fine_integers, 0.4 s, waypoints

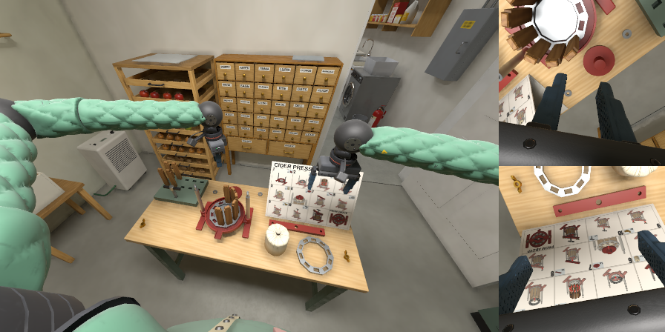R 568 -190 353, 0 0 -100, 0 100 0, 110. L 651 239 343, 0 0 -100, 82 57 0, 32. Camera 146 15 801, 73 13 -67, 17 -99 0
56778,-19003,35314,-13,-31398,23,11000,65102,23863,34307,14548,27789,3,3200

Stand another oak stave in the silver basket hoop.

56783,-18985,35310,-14,-31407,23,11000,66121,28299,39134,8989,30040,-10,3600
